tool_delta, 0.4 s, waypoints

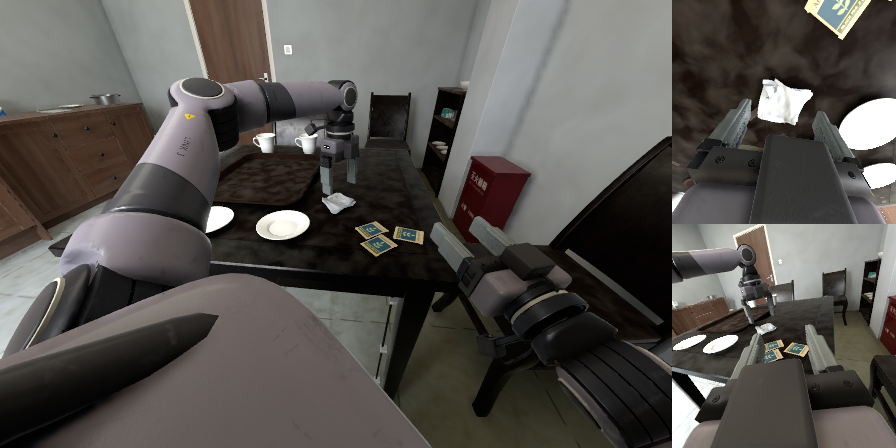R 189 201 287, -23 -9 97, 97 0 23, 60. L 12 252 582, 1 100 -1, -67 0 -75, 90. Camera 1080, 0 55 84, 100 0 0

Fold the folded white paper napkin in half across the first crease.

R500500500 L499495502500499477487
